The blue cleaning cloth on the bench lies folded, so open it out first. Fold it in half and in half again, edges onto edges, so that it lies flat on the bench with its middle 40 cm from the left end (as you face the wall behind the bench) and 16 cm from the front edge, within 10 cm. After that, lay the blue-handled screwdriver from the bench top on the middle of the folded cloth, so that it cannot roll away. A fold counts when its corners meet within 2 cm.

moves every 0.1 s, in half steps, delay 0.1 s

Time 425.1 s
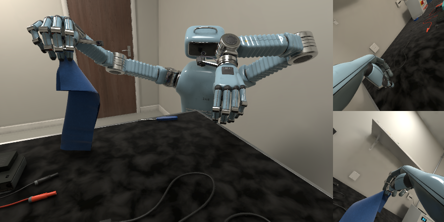C522 R442510363518579441523438425000t516581624i525592627m507593627r489590622l472593606e439531481 L542553375500600500519500598020t516429626i525393627m506392627r488392622l472389606e624508429

hold
hold
hold
hold
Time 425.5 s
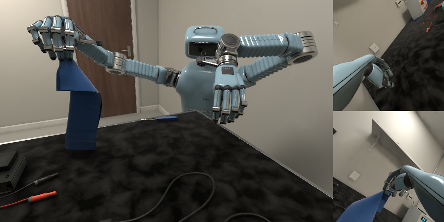C522 R442510363518579441523438425000t516581624i525592627m507593627r489590622l472593606e439531481 L542553375500600500519500598020t516429626i525393627m506392627r488392622l472389606e624508429

hold
hold
hold
hold
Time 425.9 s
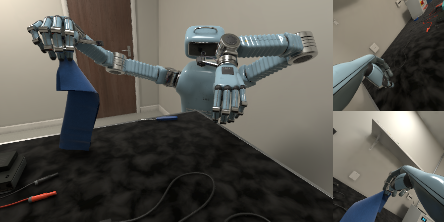C522 R442510363518579441523438425000t516581624i525592627m507593627r489590622l472593606e439531481 L542553375500600500519500598020t516429626i525393627m506392627r488392622l472389606e624508429

hold
hold
hold
hold
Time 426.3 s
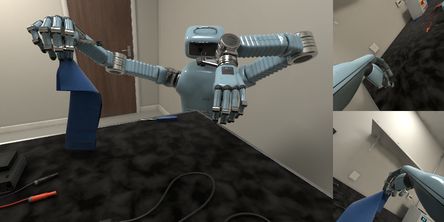C522 R442510363518579441523438425000t516581624i525592627m507593627r489590622l472593606e439531481 L542553375500600500519500598020t516429626i525393627m506392627r488392622l472389606e624508429

hold
hold
hold
hold
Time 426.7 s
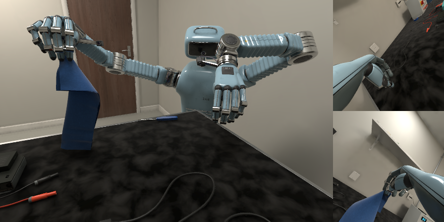C522 R442510363518579441523438425000t516581624i525592627m507593627r489590622l472593606e439531481 L542553375500600500519500598020t516429626i525393627m506392627r488392622l472389606e624508429

hold
hold
hold
hold
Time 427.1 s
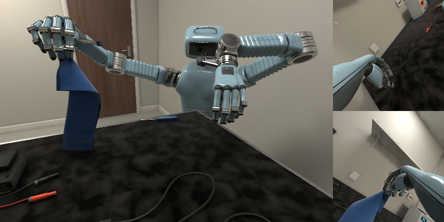C522 R442510363518579441523438425000t516581624i525592627m507593627r489590622l472593606e439531481 L542553375500600500519500598020t516429626i525393627m506392627r488392622l472389606e624508429

hold
hold
hold
hold
